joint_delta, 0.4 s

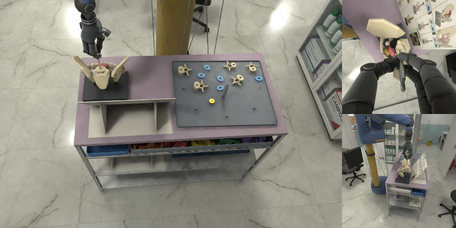R joints 68 128 -86 118 -72 5 146, 173 -824 1179, 0 0 -100, 43 -90 0, 0, tips 0 -9 175, 15 7 177, -15 2 174. Torso joints 945. Base. Camera 1012 -1222 2159, -34 38 -86, 67 74 6

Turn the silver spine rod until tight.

R500501500498500501497511t500486501i500514501m500516503 B500500500
